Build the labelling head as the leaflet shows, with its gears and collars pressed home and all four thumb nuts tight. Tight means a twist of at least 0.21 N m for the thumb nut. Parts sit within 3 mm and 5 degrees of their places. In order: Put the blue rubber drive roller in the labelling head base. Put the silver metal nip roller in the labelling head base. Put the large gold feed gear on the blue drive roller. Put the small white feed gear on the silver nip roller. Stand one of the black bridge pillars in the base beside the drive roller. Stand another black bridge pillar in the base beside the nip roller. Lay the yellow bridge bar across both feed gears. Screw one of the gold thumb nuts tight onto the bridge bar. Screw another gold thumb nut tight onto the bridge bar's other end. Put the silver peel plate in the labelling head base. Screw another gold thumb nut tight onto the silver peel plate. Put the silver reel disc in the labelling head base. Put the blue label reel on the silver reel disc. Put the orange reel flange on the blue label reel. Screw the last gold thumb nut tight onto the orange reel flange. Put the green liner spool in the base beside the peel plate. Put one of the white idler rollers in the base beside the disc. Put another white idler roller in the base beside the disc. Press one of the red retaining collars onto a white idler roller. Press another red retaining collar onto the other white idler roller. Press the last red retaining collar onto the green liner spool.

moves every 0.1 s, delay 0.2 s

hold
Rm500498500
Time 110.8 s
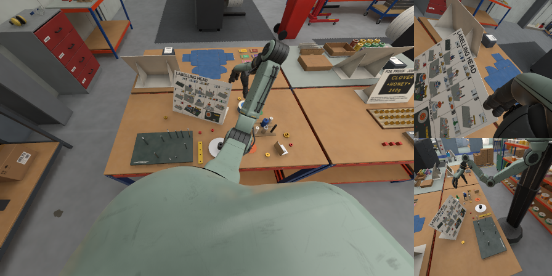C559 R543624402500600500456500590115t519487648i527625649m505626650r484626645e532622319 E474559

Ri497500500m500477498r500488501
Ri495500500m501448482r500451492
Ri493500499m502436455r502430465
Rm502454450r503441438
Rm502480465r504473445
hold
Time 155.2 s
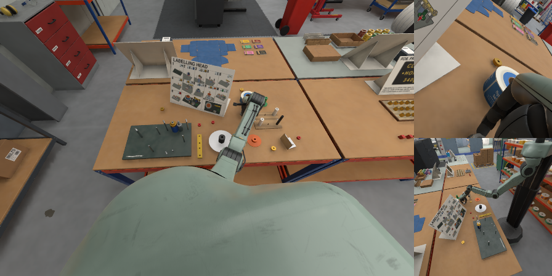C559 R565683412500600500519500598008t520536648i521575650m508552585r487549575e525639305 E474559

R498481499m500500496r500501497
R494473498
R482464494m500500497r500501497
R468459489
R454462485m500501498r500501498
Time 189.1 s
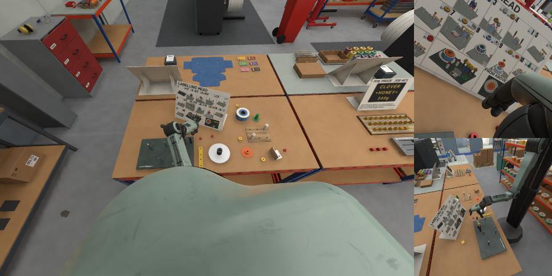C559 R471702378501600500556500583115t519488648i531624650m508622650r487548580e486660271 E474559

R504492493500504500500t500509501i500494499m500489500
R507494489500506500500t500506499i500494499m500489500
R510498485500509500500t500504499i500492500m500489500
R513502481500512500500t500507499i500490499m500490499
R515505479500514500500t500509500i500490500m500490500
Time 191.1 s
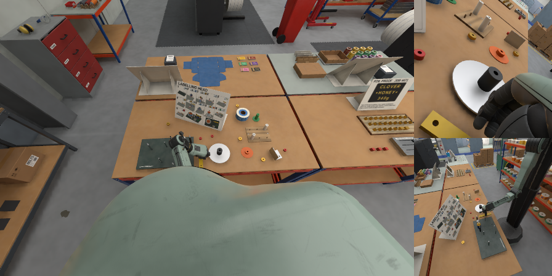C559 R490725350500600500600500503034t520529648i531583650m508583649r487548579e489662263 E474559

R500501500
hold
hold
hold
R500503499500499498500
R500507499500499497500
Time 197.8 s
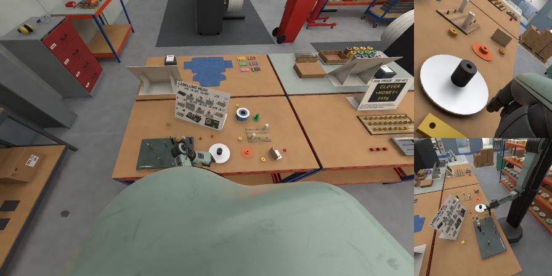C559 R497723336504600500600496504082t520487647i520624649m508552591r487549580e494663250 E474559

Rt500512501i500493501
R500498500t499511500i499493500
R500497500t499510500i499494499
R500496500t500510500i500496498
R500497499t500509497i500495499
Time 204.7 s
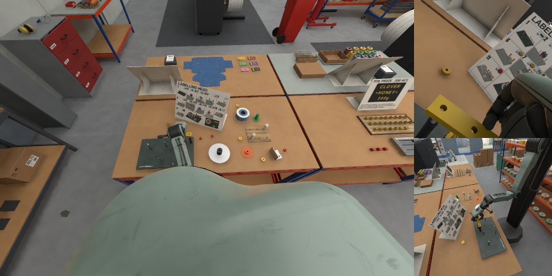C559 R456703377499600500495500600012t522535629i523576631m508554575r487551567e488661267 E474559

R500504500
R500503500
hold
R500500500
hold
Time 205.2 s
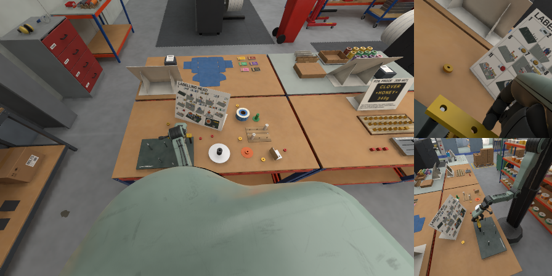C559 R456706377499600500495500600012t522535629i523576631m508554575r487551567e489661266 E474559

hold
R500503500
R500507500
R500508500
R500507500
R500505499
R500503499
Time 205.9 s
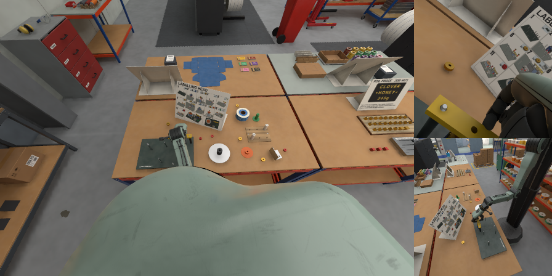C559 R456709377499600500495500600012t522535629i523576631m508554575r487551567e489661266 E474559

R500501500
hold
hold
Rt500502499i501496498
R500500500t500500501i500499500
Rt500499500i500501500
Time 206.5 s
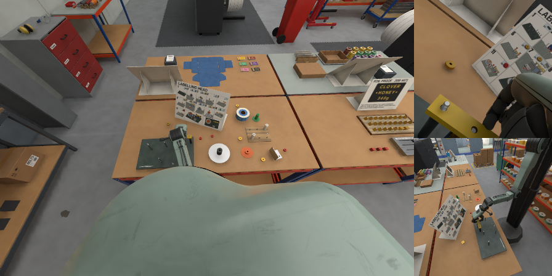C559 R456710377498600500495500600012t523535629i523577631m508554575r487551567e489661266 E474559

R500498500
R500491500t500499500i500501500
R500484500t500498500i500501500
R500481500t500495500i499506500m500499502r500499502
R500482500t500495500i499506499m500499507r500498506
R500489500t500497500r500497508
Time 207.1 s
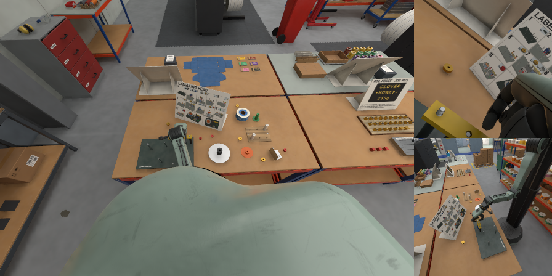C559 R456705377499600500495500600015t522532629i523579631m508554575r487551567e489661266 E474559

Rm500500507r500498508
Rm500500507r500499506
Rm500500506r500500504
Ri500500501
Rt500497505i500505507m500500507
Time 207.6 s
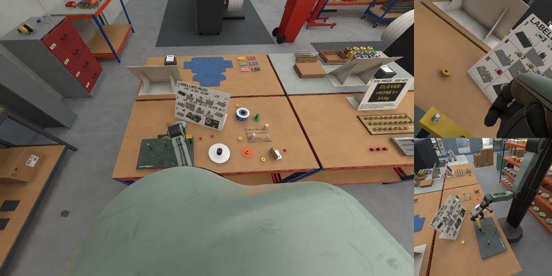C559 R456702377499600500495500600021t522528629i523584630m508553586r487548578e489661267 E474559

Rt500487515i501517517m499501525
Rt501473519i505531518m498525549
Rt500467513i507532510m500564552
Rt499473503i506518502m501562533
Rt497485499i504505500m502545511
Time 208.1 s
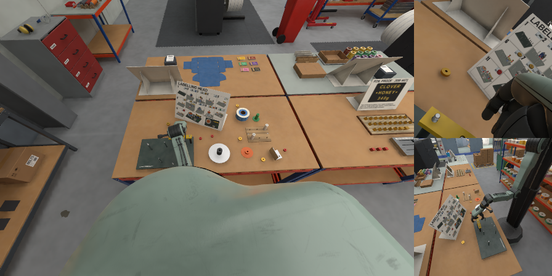C559 R456702377499600500495500600060t523508647i525611650m506564629r487548579e489661267 E474559

Ri502503499m501520500
hold
Rt499505501i501500500m500501499
R502496500t500509501i500494501m500494500
R505491501t500511501i500491501m500491500
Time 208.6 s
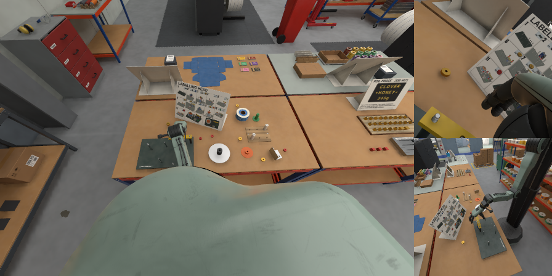C559 R456702377499600500495500600115t520487648i531624649m508625650r487548579e489661267 E474559

R517490502t500511500i500489500m500490500
R531491503t499510500i500490500m500489500
R544496504t499510500i500490500m500489500
R554502505t500510500i500490500m500489500
R558506506t500511500i500490500m500489500
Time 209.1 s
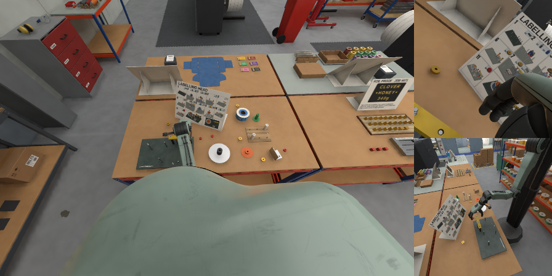C559 R466697378498600500495500600087t519504649i531610650m508611650r487548579e490661267 E474559

R558509506500499499500t500511500i500490500m500489500
R559511505t500510500i500489500m500489500
R559511505t500509500i500489500m500489500
R558511506t500509500i500489500m500489500
R558512506t500507500i500494500m500495500
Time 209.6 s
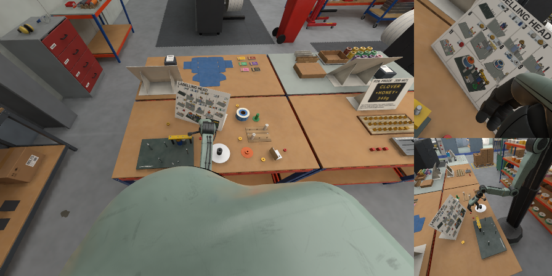C559 R498702381498600500494500600054t519520649i531593650m508593650r487548579e497661267 E474559

R558513505t500503500i500496500m500496500
R558512505t500499500m501500500
R558513505t500503499i500497499m500497499r500500499
R558513506t500502500i500499500m500499500r500500501
R557515506t500504500i500498500m500499500r500501500
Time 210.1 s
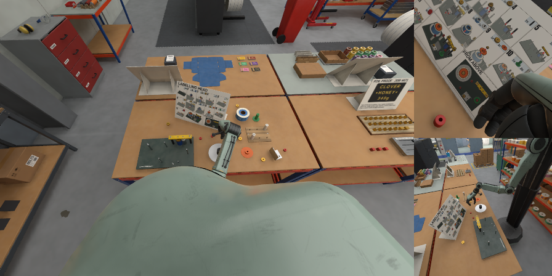C559 R531709384498600500494500600039t519526649i531584650m508585650r487548579e506659273 E474559

R556518505500500498500t500499500i500502500r500500501
R550520504t500499500i500501500
R540522504t500499500
R526519502
R511514501
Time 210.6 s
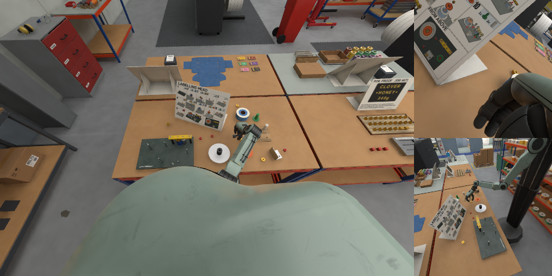C559 R561719386499600500494500600036t519528649i531584650m508584650r487548580e520653284 E474559

R503509500
R500504500
hold
hold
R499505501
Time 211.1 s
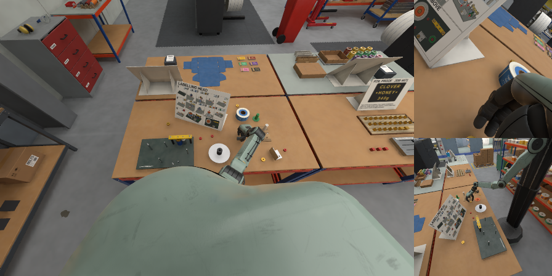C559 R567725387500600500494500600036t519528649i531584650m508584650r487548580e525649288 E474559

R499509501
R499511500
R500510500t500502500i500498500m500499500
R500506500t500505500i500495500m500496500
R500502500i500495500m500496500
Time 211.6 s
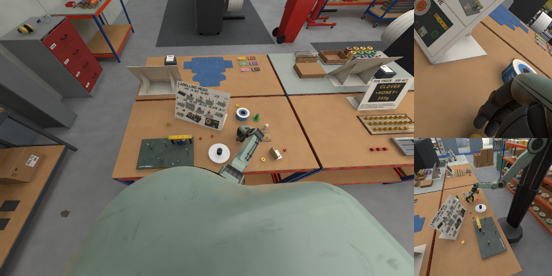C559 R566729387500600500494500600036t519529649i531584650m508584650r487548580e526649289 E474559

R500501500t500504500i500494500m500496500
R500501500t500504500i500494500m500496500
Rt500504500i500494500m500496500
Rt500499500i500499500m500496500
Rt500502499i500497499m500499500
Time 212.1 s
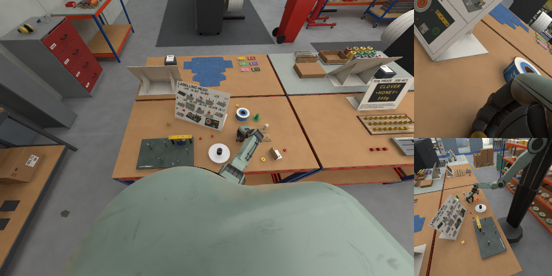C559 R566730387500600500494500600024t520534649i531576651m508578650r487548580e526648290 E474559

Rt501508498i499495498m500498499r500500498
Rt501512497i499494498r500500496
R500498500t501511498m500497499
R500495500r500500496
R500492500r500500497
R499489500r500500497
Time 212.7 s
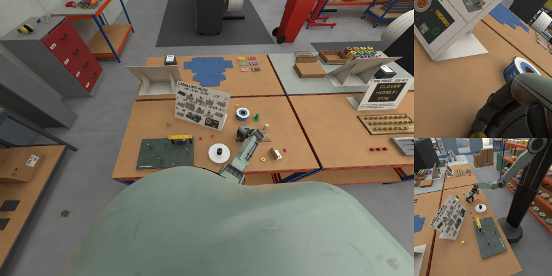C559 R566730387500600500494500600022t519534648i531575650m508577650r487548577e526649290 E474559

R498483500500499500500m500496498r500501497
R494476499t501511497i499493498r500501497
R485467498500499501500t502512497m499495498r500501497
R474462498500498501500t502513497i499492498r500501497
R461464497500497500500r500501497
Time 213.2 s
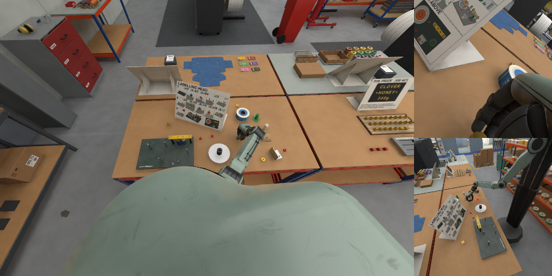C559 R565722387500600500493500600022t519535649i531575650m508576649r487549572e524650287 E474559

R450469496500497500500r500501498
R443476495499497501500
R440482494499496501500
R438487495499496500500
R437490495499496501500
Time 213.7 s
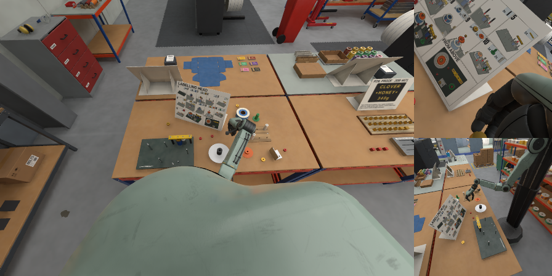C559 R543703385500600501488499599021t519535649i531575650m508576649r487551568e512656279 E474559

R438491495500496501500
R438492494500496501500
R438492494500496501500
R438491495500495501500
R438492495500495501500
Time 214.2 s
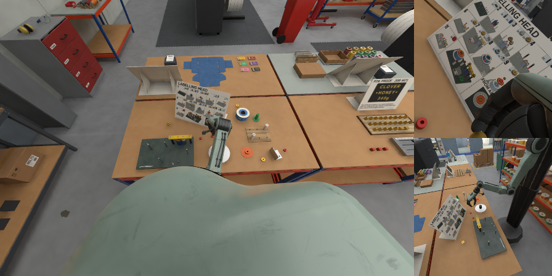C559 R508697382500600500481500598021t519535649i531575650m508576649r487551568e501660271 E474559

R438492495500496501500
R438492494500497501500
R438493494500497501500
R439495494499496501500
R439497495499496501500
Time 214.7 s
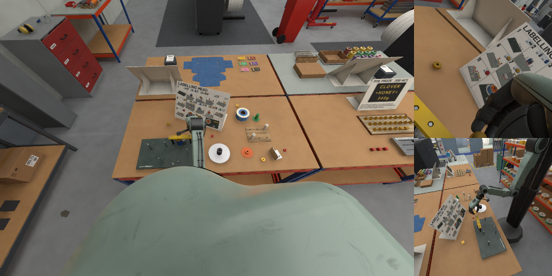C559 R473693379500600501474500597021t519535649i531575650m508576649r487551568e493661269 E474559

R446503496500497501500
R455508496
R471510497500499501500
R486510498
R496507499
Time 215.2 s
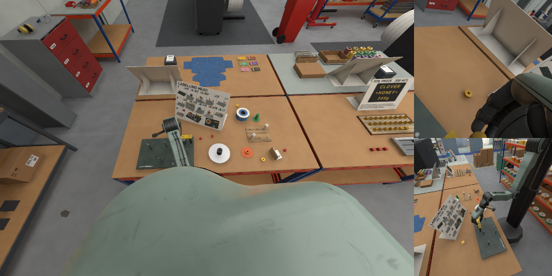C559 R442693377500600500469500595021t519535649i531575650m508576649r487551568e485660272 E474559

R500504500
hold
hold
hold
R500502499
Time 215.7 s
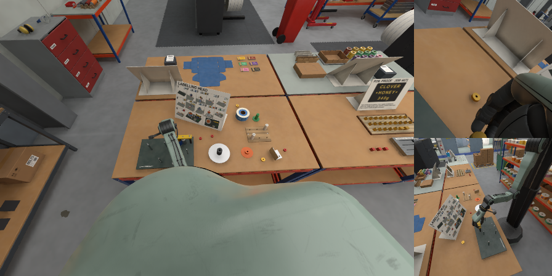C559 R438697376499600500468500595021t519535649i531575650m508576649r487551568e484660272 E473559

R501505498
R501506498
R500505499
R500504500
R500503500
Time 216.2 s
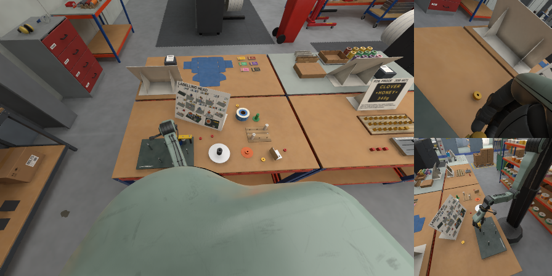C559 R438699376499600500468500595021t519535649i531575650m508576649r487551568e485660271 E474559

R500502500
hold
hold
hold
R500501500
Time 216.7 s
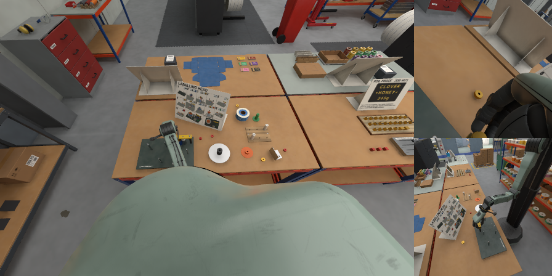C559 R438700376499600500468500595021t519535649i531575650m508576649r487551568e485660271 E474559

R500502500
R500502500501499501500
R500501500501502501500
R500501500500513500500
R500501500500523500500
R500501500500528500500i498491498m501496499r500501499
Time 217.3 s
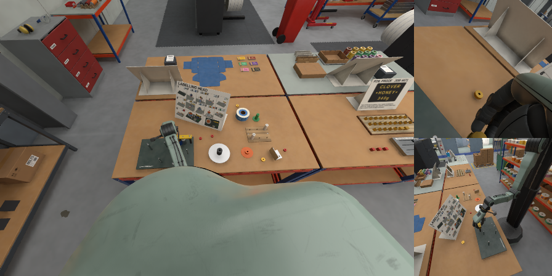C559 R438701376499600500469499595021t519535649i531575650m507576649r487551568e485660270 E474559

R499501500500531500500
R499501500500531499500
R500501500500533499500
R499501500500535499500t503512497i498492497
R500500501500526498500t501506499i499496499m500498499
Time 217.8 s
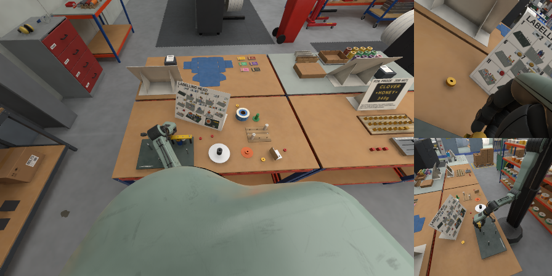C559 R438701376499600501522499598021t519535649i531575651m509576650r487552567e480659272 E474559

R502500503501511497500t499500500i501500500m499500500
R504499506t500500499i500501500m500501500
R506500509t501501499i500502500m500502500
R505501511t501503499i500502500
R501500513t501505499i500503500m500502500
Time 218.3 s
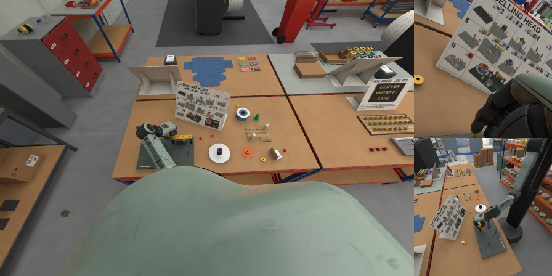C559 R439701377502600503556496583026t518530649i532575650m508576649r487552567e474656278 E474559

R499500515t501506499i500506500m500505500r500499501
R500501515t504507499i500509500m500507500r500498506
R504501515t503511498r500497509
R510501513t501513498i499503499r500498509
R514501508t498515498r500499506
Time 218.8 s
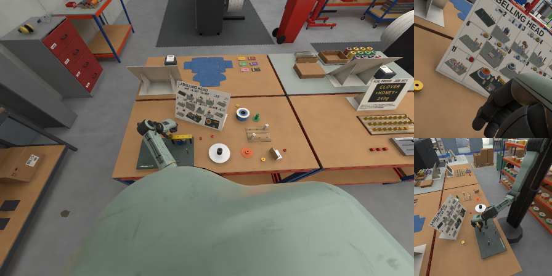C559 R439701383502600503556497583045t519518650i531582650m508582649r487551569e472654283 E474559

R517500501t494513498r500500504
R516501494t491508498
R511501488t490501500
R505501486t492496501
R500502487t494492502
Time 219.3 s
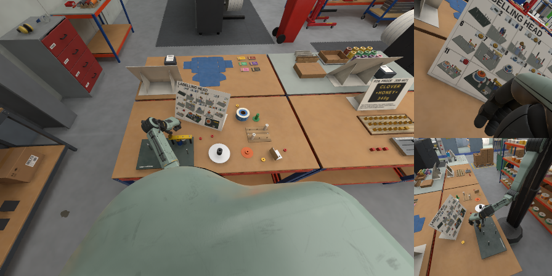C559 R444701385502600503556497583029t523537646i530585649m508585650r487548579e473654282 E474559

R495502488t497488502
R490502490t499485503
R487502494500499500500t503483503
R486502500t506484503
R487502505t510489502
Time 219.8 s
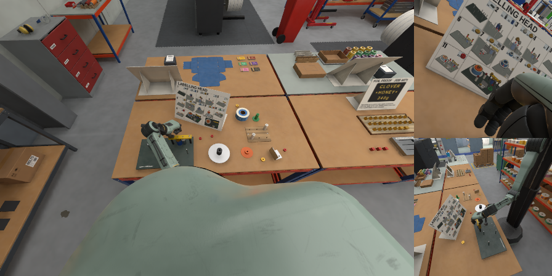C559 R444700379502600503556496583030t512536646i530585649m508585650r487549579e475656278 E474559

R490501509t511496501
R495500512t509502500
R499500512t506505500
R503500511t503508500
R507500510t500510499
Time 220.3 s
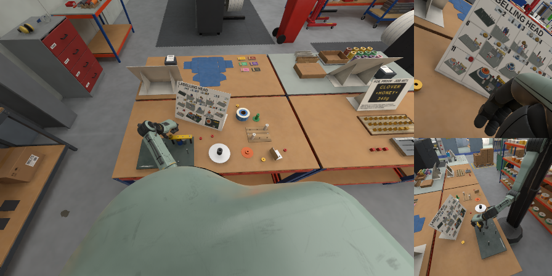C559 R440701382502600503555496583049t521516649i530585649m508585650r487549579e473655281 E474559

R511500506t497511499
R515500501t495512499
R515501495t493508499
R513501489t491509499
R510501485
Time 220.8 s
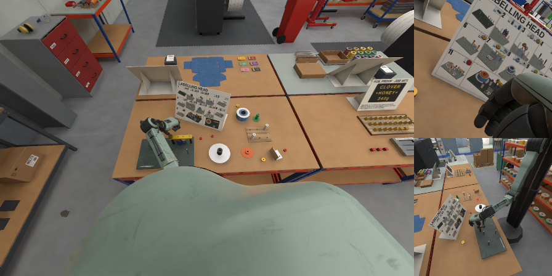C559 R443701386502600503556496583043t531523649i530585649m508585650r487549579e473654283 E474559

R504501483t485495501
R497503484t484490501
R491503488t485483502
R486503493t492480503
R486502499t499481503
